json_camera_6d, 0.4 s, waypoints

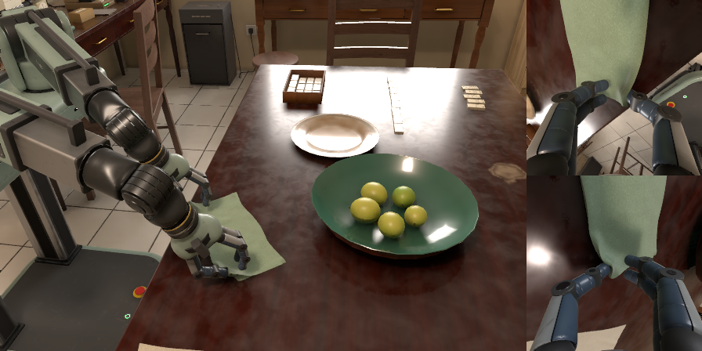R -65 172 798, 44 62 65, 81 -59 1, 20, tips 0 -15 145, 12 22 146, -12 22 146. L -150 62 965, 44 62 65, -81 59 -1, 20, tips 0 20 145, 12 -16 146, -12 -18 146. Camera 629, -5 -81 -58
{"right": {"position": [-0.065, 0.172, 0.798], "rotation": [-0.393, -0.515, 0.762, 0.805, -0.593, 0.014], "gripper": 0.020, "thumb": [0.000, -0.015, 0.145], "index": [0.012, 0.022, 0.146], "middle": [-0.012, 0.022, 0.146]}, "left": {"position": [-0.150, 0.062, 0.965], "rotation": [0.391, 0.518, -0.761, -0.806, 0.591, -0.011], "gripper": 0.020, "thumb": [0.000, 0.020, 0.145], "index": [0.012, -0.016, 0.146], "middle": [-0.012, -0.018, 0.146]}}

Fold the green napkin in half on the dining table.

{"right": {"position": [-0.065, 0.172, 0.798], "rotation": [-0.393, -0.516, 0.761, 0.806, -0.592, 0.015], "gripper": 0.047, "thumb": [0.000, -0.033, 0.145], "index": [0.012, 0.031, 0.147], "middle": [-0.012, 0.032, 0.147]}, "left": {"position": [-0.150, 0.062, 0.965], "rotation": [0.390, 0.519, -0.761, -0.807, 0.591, -0.011], "gripper": 0.049, "thumb": [0.000, 0.035, 0.146], "index": [0.012, -0.032, 0.147], "middle": [-0.012, -0.032, 0.147]}}
